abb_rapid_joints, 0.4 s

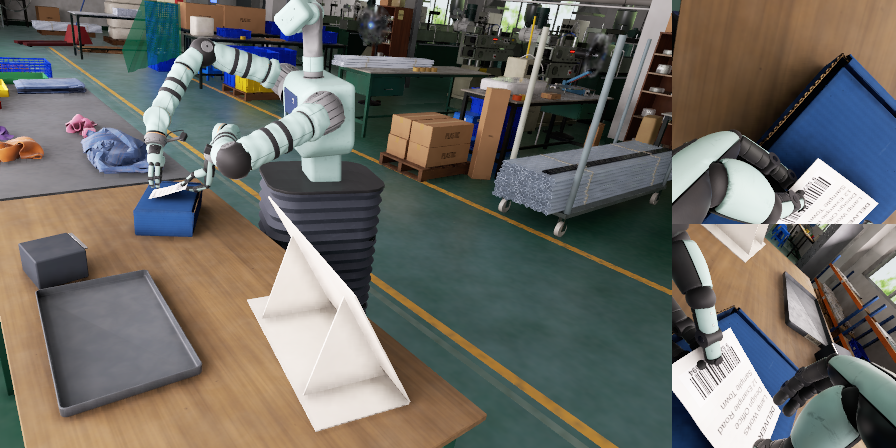R joints 115 24 -131 80 9 21 93, 515 47 918, 0 3 -100, 21 98 3, 32, tips 13 17 104, 18 62 105, 4 62 105. L joints 68 41 -76 126 71 -108 -57, 436 63 914, 91 -16 -39, 38 -7 92, 0, tips 14 -36 104, 19 -43 105, 4 -44 105. Torso joints 261. Base. Camera 479 1553 1462, -32 -86 -40, -95 30 10
T_ROB_R: MoveAbsJ [115.5,23.7,-130.8,80.0,9.2,21.3,93.0], vmax, fine, tool0;
T_ROB_R: g_MoveTo 32.4;
T_ROB_R: Set_thumb [12.8,17.0,104.0];
T_ROB_R: Set_index [18.1,62.3,105.2];
T_ROB_R: Set_middle [3.7,61.7,104.9];
T_ROB_L: MoveAbsJ [67.6,40.8,-75.9,126.1,71.5,-107.5,-57.3], vmax, fine, tool0;
T_ROB_L: g_MoveTo 0.0;
T_ROB_L: Set_thumb [14.2,-35.7,104.0];
T_ROB_L: Set_index [19.3,-43.0,105.0];
T_ROB_L: Set_middle [4.1,-43.6,104.8];
Set_torso [260.7];
Set_base [0.0,0.0,0.0];

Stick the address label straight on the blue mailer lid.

T_ROB_R: MoveAbsJ [115.3,22.1,-131.2,78.2,9.1,22.2,93.4], vmax, fine, tool0;
T_ROB_R: g_MoveTo 32.5;
T_ROB_R: Set_thumb [12.9,16.8,104.0];
T_ROB_R: Set_index [18.1,62.4,105.1];
T_ROB_R: Set_middle [3.7,61.8,104.9];
T_ROB_L: MoveAbsJ [67.5,40.7,-76.1,125.9,71.9,-107.4,-57.5], vmax, fine, tool0;
T_ROB_L: Set_thumb [17.9,-55.5,94.3];
T_ROB_L: Set_index [16.6,-30.4,99.0];
T_ROB_L: Set_middle [4.2,-36.9,101.2];
Set_base [0.1,-0.1,0.0];
